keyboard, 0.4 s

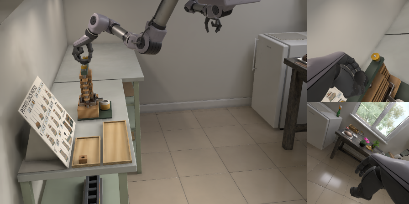R 376 427 2290, 0 100 0, 100 0 1, 39, tips 14 20 124, 23 74 125, 5 73 126, -11 40 66, -27 38 59. L -363 463 1748, 0 100 -1, 96 0 -29, 37, tips 13 -20 124, 23 -72 125, 5 -72 125, -12 -43 56, -28 -40 51. Base. Camera 757, -1 37 93, 100 2 0

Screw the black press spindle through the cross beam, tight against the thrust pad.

L> e8 x15 thumb 1 2 1 index 0 -1 0
